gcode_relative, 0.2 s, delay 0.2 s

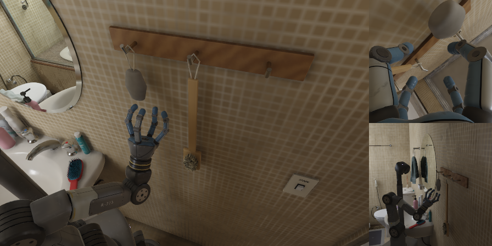R 307 130 1384, 44 41 80, -55 -58 60, 68, tips 0 -41 123, 40 0 123, 0 40 123, -40 0 123. Camera 214 -292 1781, 29 63 -72, 90 -44 -2

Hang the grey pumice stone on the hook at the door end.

G91 G1 X-10.3 Y10.5 Z-3.9 A7.4 B0.8 C11.3 S67.7
